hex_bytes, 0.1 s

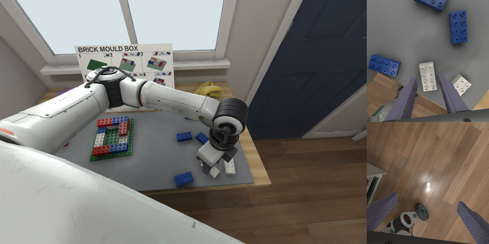R 539 409 -77, 0 100 0, 39 0 -92, 128. L 97 478 191, 0 100 0, 72 0 69, 45. Base. Head 22 51. Camera 530, 0 78 63, 100 0 0

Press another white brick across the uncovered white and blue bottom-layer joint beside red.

8008008008008008000007F67FC85C800800800A50800800800800800
